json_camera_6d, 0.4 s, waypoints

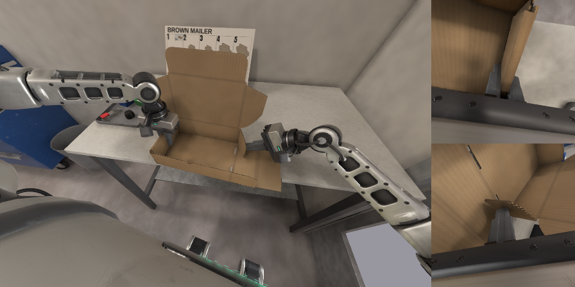R 113 11 488, -70 11 71, -51 -77 -38, 0. L -176 -8 526, 0 64 77, -97 -19 17, 9. Base. Head 20 50. Camera 1275, 0 -64 -77
{"right": {"position": [0.113, 0.011, 0.488], "rotation": [-0.503, 0.623, -0.599, -0.507, -0.774, -0.379], "gripper": 0.000}, "left": {"position": [-0.176, -0.008, 0.526], "rotation": [-0.256, 0.741, -0.621, -0.967, -0.195, 0.166], "gripper": 0.009}, "base": [0.000, 0.000, 0.000], "head": [0.347, 0.871]}

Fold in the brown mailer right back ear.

{"right": {"position": [0.080, 0.011, 0.486], "rotation": [-0.602, 0.615, -0.510, -0.527, -0.785, -0.325], "gripper": 0.000}, "left": {"position": [-0.176, -0.009, 0.526], "rotation": [-0.247, 0.743, -0.622, -0.969, -0.188, 0.160], "gripper": 0.004}, "base": [0.000, 0.000, 0.000], "head": [0.346, 0.871]}
